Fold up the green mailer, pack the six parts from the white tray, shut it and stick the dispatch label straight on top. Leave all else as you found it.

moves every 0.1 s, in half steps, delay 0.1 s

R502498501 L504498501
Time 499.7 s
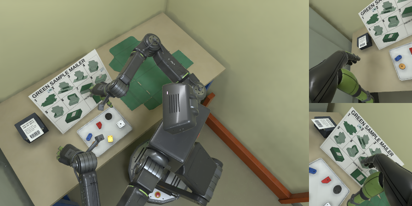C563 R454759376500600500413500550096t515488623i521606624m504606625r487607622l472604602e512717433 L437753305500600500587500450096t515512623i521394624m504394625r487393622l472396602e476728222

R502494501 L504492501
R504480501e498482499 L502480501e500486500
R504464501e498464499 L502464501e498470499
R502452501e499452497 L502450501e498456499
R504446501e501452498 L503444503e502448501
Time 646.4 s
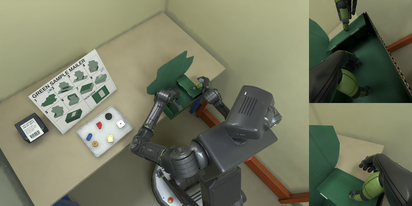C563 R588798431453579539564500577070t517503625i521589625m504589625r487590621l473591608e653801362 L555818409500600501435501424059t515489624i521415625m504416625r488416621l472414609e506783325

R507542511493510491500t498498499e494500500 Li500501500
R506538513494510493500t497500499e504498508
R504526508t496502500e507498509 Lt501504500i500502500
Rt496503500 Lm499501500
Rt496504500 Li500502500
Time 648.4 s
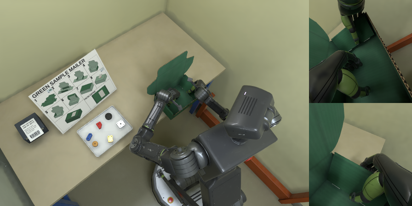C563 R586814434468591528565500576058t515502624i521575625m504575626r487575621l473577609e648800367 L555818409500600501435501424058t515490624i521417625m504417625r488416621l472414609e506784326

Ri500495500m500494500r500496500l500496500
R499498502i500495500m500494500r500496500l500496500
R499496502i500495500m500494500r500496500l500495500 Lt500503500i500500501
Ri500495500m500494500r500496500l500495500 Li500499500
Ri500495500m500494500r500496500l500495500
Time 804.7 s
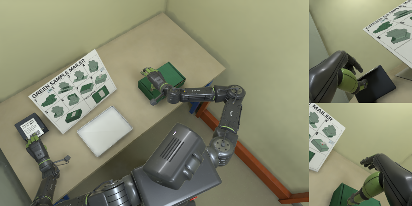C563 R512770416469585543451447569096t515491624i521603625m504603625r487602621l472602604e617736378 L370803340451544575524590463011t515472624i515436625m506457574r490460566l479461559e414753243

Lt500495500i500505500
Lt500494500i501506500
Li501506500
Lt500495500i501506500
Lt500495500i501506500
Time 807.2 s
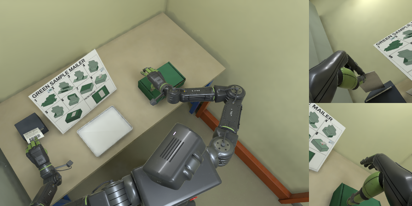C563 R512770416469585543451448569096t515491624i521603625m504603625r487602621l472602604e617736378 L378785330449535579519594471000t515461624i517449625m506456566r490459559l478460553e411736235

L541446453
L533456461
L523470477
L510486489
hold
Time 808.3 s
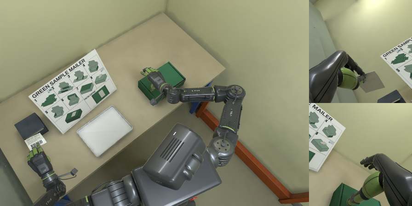C563 R512770416469585543451447569096t515491624i521603625m504603625r487602621l472602604e617736378 L388772319449535579519594471000t515461624i517449625m506456566r490459559l478460553e412717232

hold
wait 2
B501494501
B502483503
B503471505
B505461507
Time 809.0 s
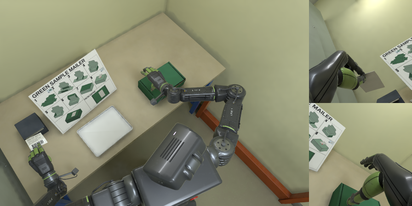C563 R513770417470585543450448569096t515491624i521603625m504603625r487602621l472602604e619736380 L389772320449535579520594471000t515461624i517449625m506456566r490459559l478460553e415717234

B506452508
B507445510
B508441511
B508438511
B508438511
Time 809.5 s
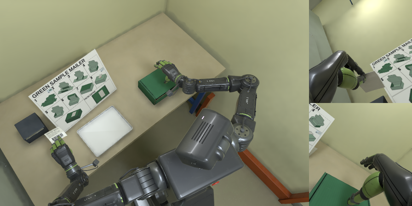C563 R531770429468585542449447568096t515491624i521603625m504603625r487602621l472602604e639736396 L410771329446534577520594472000t515461624i517449625m506456566r490459559l478460553e439717244

B508440511
B508444510
B506451508
B505459507
B504469506
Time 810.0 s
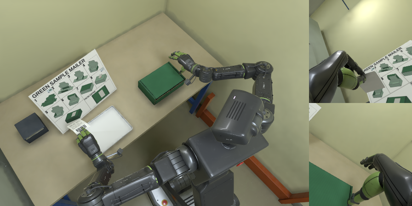C563 R555770447466585540446447566096t515491624i521603625m504603625r487602621l472602604e661736417 L438771342443535574521594472000t515461624i517449625m506456566r490459559l478460553e468717256

B503480504
B501491502
hold
hold
hold
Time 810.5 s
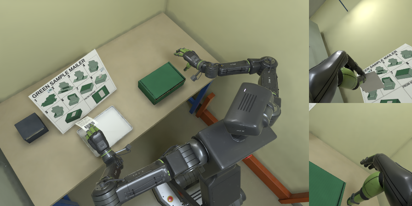C563 R560770452466585540445447565096t515491624i521603625m504603625r487602621l472602604e667736424 L446772345442535574522594473000t515461624i517449625m506456566r490459559l478460553e477717260

hold
hold
hold
Lt502495499
hold
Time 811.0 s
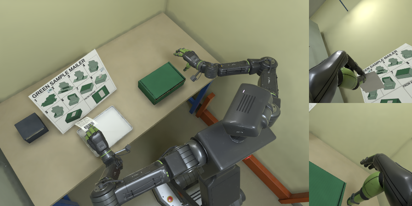C563 R560770452466585540445447565096t515491624i521603625m504603625r487602621l472602604e668736423 L445772345442535574522594473000t515461624i517449625m506456566r490459559l478460553e476717260

hold
Rt500505500i500497500m500495500r500495500l500497502 L524498517
Rt500506500i500496500r500494500 L548496539501500498500
Rt500505500i500496500m500495500r500494500l500497502 L567496556503502497500
Rt499505500i500496500m500495500r500494500l500498501 L579498565503502497500
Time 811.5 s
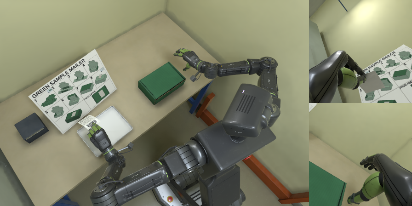C563 R560770452466585540445447565088t516496624i521599626m504599625r487598621l473599605e668736423 L450772349442535574522594473000t515461624i517449625m506456566r490459559l478460553e476720260

Rt499506500i500495500m500495500r500494500l500497501 L582498568503502497500
R503498499i500496500m500495500r500494500l500495502 L581496570
Rt500505500i500496500m500495500r500494500l500495502 L583498571503502499500
R502500501498500499500t500505500i500496500m500495500r500494500l499494501 L585498569503502497500
R493506506486500497500t500505500i500496500m500495500r500495500l499495501 L585498569503504497500
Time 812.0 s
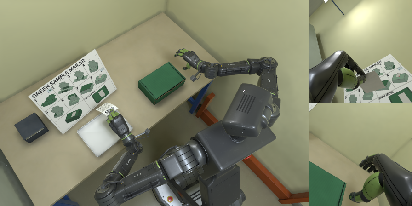C563 R560770452466585540445447565074t515503624i521593626m504591625r487589621l473591609e668736423 L471772369444534575524594476000t515461624i517449625m506456566r490459559l478460553e477743265

R485510512474498495500t500505500i500496500m500495500r500495500l499497500 L583498571503504497500
R479512516466496494500t500505500i500496500m500495500r500495500l499501499 L581498570e531592567
R477514515464496493500t500505500i500496500m500495500r500495500l499503498 L582498568501502496500e535584574
R479516516464498493500t500505500i500496500m500495500r500495500l499503498 L583496569503502497500e543580580
R479516516464498493500t500504500i500496500m500495500r500495500l499505498 L583496569503504497500e549572582
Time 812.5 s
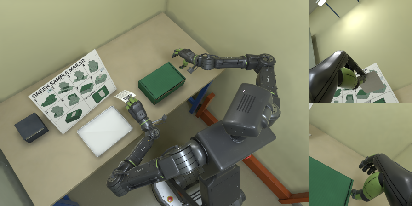C563 R556774455470594517441467574059t515511624i521586626m504583625r487581621l473582611e662732426 L493771389446534577527594478000t515461624i517449625m506456566r490459559l478460553e485770281

R477514515464498493500t500504500i500496500m500495500r500495500l499508498 L583496569503504497500e555560584
R477516515464498493500t500504500i500495500m500495500r500495500 L582498568503502497500e558552585
R477516515464498493500t500504500i500495500m500495500r500495500 L582498568503502497500e563542585
R477518515464498493500t500504500i500495500m500495500r500495500 L582498568503502497500e565534583
R478514513466498494500t500504500i500495500m500495500r500495500 L582496566503504497500e566526582
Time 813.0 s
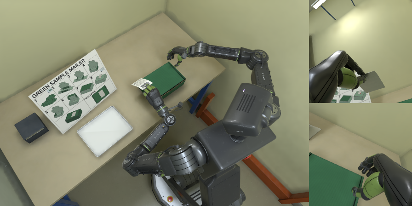C563 R549779458477596483438499578045t515517624i521579626m504575625r487573621l472590609e651728428 L515771409448533579529594480000t515461624i517449625m506456566r490459559l478460553e500787305

R482512508472498494500t500504500i500495500m500495500r500495500 L582498566e567518578
R490506503484498496500t500504500i500494500m500495500r500495500 L582496566503502497500e570508577
Rt500503500i500494500m500495500r500496500 L579498565503502497500e569502572
Rt500504500i500494500m500495500r500495500 L564516551e557500553
Rt500504500i500494500m500495500r500495500 L545534535501502498500
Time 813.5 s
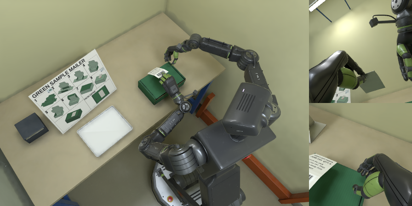C563 R545782460482591463437518575031t515523624i521570626m504567625r487565621l472590609e641730428 L537771428450532581531593482000t515461624i517450625m506456566r490459559l478460553e519791327

Rt500504500i500494500m500495500r500495500 L520544516
Rt500504500i500494500m500495500r500495500 L504546501
Rt500504500i500494500m500495500r500495500 L497530497
Rt500504500i500494500m500495500r500495500
Rt500504500i500494500m499495500r500495500
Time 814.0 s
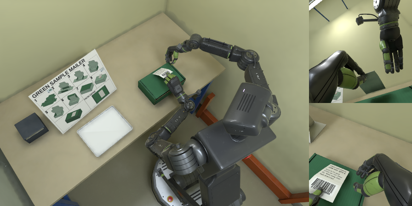C563 R546782460482591464437517576018t515528624i521562626m504560625r487558622l472590609e641730428 L543781434451532581532593482000t515461624i517450625m506456566r490459559l478460553e526792330

Rt500504500i500494500m499495500r500495500
Rt500504500i500493500m500495500 Lt501494498
Rt500504500m500496500
R497498497t500504500m500497500 L497498497
Rt500504500 L495498496
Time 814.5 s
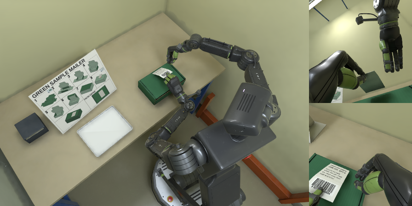C563 R546782460482591464437517576002t515535624i521552626m504552626r488551622l472590609e641730428 L543782434451532581532593482000t515461624i517449625m506456566r490459559l478460553e526792330

R498498495t500505500
Rt500505500
Rt500505500
Rt500504499i500497499m500499500
Rt500504498m500499499
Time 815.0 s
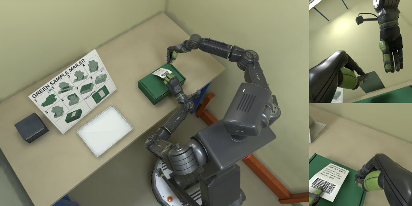C563 R545782459482591464437517576000t515540625i521552626m504550625r488551622l472590609e641730428 L543782434451532581532593482000t515461624i517449625m506456566r490459559l478460553e526792330

R499496497
hold
Rt501505498i500496498 L499500497
L498510495501502498500
L498522493497502497500
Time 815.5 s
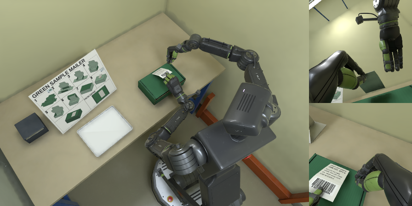C563 R545782460482591464437517576000t515541624i521551626m504550625r488551622l472590609e640730428 L543782434451532581532593482000t515461624i517449625m506456566r490459559l478460553e526792330

L501526492491502495500
Ri499496499 L503524491489502490500
L504522489484500486500
L506522489480500484500
L508522490480500484500
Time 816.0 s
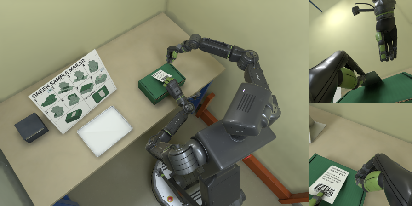C563 R545782460482591464437517576000t515541624i521551626m504550625r488551622l472590609e640730428 L543790432456545578540587472000t515461624i517449625m506456566r490459559l478460553e527794327

L506522489478500484500e508504496
L503520491478500484500e506502500
L502520494481500487500
L501512496490500492500
L501502496497500497500
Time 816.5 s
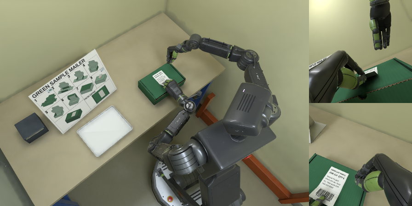C563 R545782460482591464437517576000t515541624i521551626m504550625r488551622l472590609e640730428 L545797430464564568551574457000t515461624i517449625m506456566r490459559l478460553e529795325

hold
hold
R479508482
R456518463
R441526451
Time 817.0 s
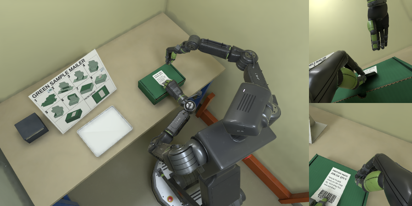C563 R542784457482591464437517575000t515541624i521551626m504550625r488551622l472590609e639731428 L545797430464565567552574457000t515461624i517449625m506456566r490459559l478460553e530795325

R436526449
R441530451e450510492
R452530457
R471532475
R491536488
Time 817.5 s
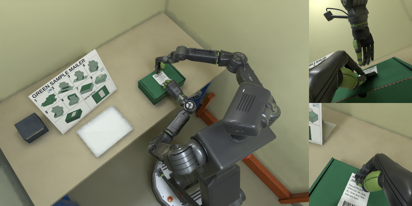C563 R527792445482591464437518575000t515541624i521551626m504550625r488551622l472590609e627734426 L545797430464565568552574457000t515461624i517449625m506456566r490459559l478460553e530795325

R504532495
R508524496
R508518496
R506512496 L499498497
R503500497
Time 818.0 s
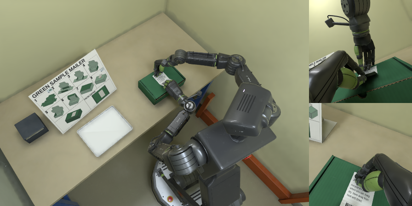C563 R527797445481592465437516576000t515541624i521551626m504549624r488547619l472590609e626737425 L545797430464565568552574457000t515461624i517449625m506456566r490459559l478460553e530795325

R502486494
R511478483
R518480473
R518498475
R512516485e508504501
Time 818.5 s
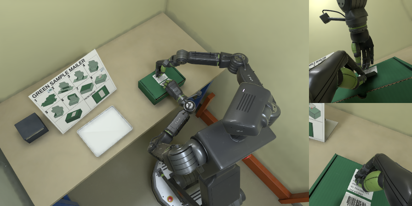C563 R530794441482592464437517576000t515541624i521551626m504550625r488550621l472590609e629736426 L545797430464565567552574457000t515461624i517449625m506456566r490459559l478460553e529795325

R507522492e504504499
R508518496
R508518496498500499500
hold
hold
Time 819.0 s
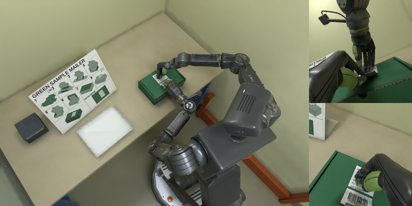C563 R531797440481592465437515576000t515541624i521551626m504550625r488549620l474591609e631736426 L545797430464565567552574457000t515461624i517449625m506456566r490459559l478460553e529795325

L505488493t500495499i500503499
L510480484t500498500i500501500
L523480466t500501500i500499500
L530484447498500499500t500503499i499497500
L508478433497500497500t500505499i499495500e490510462
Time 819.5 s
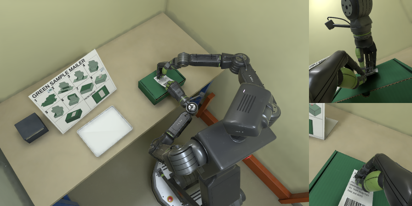C563 R531797440481592466437515576000t515541624i521551626m504550625r488548620l475591609e631736426 L549794425464565567552574457000t515462625i517448626m506456566r490459559l478460553e530796324

L476468425493500495500t500515499i498484500m500501503r500500502l500501502e468506454
L458462423491500495500t500516500i498486500m500500502r500502503l500501504e460502451
L449460424492498493500t500514500i499491500m500500502r500502504e458500451
L448460426492498493500t500508500m500500502l501500504e458496453
L453462430491500495500m500500502r500500502l500500502
